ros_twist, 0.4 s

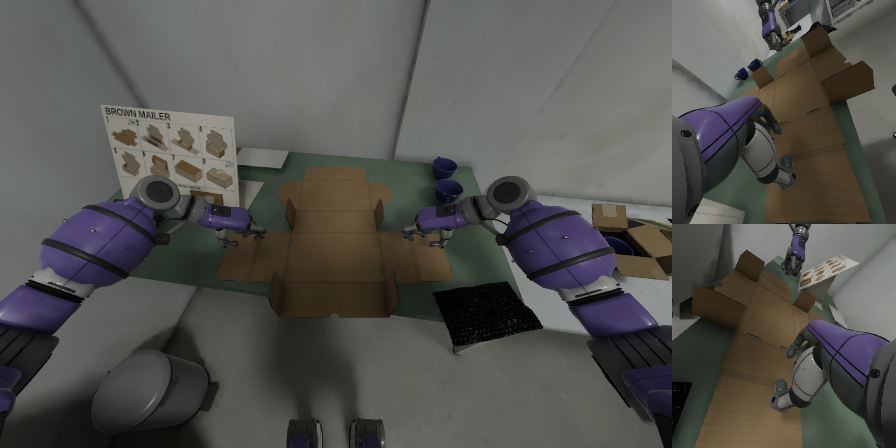R 469 -222 882, 2 7 -100, 28 96 7, 24, tips 17 20 106, 16 74 108, 6 43 75, -10 40 66. L 469 233 882, 2 -7 -100, -27 96 -7, 24, tips 16 -20 106, 17 -74 107, 6 -44 75, -10 -40 66. Base. Head 0 51. Camera 135 0 1370, 63 0 -77, 0 -100 0

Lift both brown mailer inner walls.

right_twist: {linear: {x: 0.038, y: -0.153, z: -0.062}, angular: {x: -0.01, y: 0.00, z: 0.03}}
right_gripper: {position: 0.024}
right_thumb: {thumb_x: 0.000, thumb_y: 0.000, thumb_z: 0.000}
right_index: {index_x: 0.000, index_y: 0.000, index_z: 0.000}
right_middle: {middle_x: 0.000, middle_y: 0.000, middle_z: 0.000}
right_ring: {ring_x: 0.000, ring_y: 0.000, ring_z: 0.000}
left_twist: {linear: {x: 0.045, y: 0.147, z: -0.064}, angular: {x: 0.00, y: 0.00, z: -0.04}}
left_gripper: {position: 0.025}
left_thumb: {thumb_x: 0.000, thumb_y: 0.000, thumb_z: 0.000}
left_index: {index_x: 0.000, index_y: 0.000, index_z: 0.000}
left_middle: {middle_x: 0.000, middle_y: 0.000, middle_z: 0.000}
left_ring: {ring_x: 0.000, ring_y: 0.000, ring_z: 0.000}
cmd_vel: {linear: {x: 0.000, y: 0.000}, angular: {z: 0.000}}
head: {pan: 0.00, tilt: 0.00}
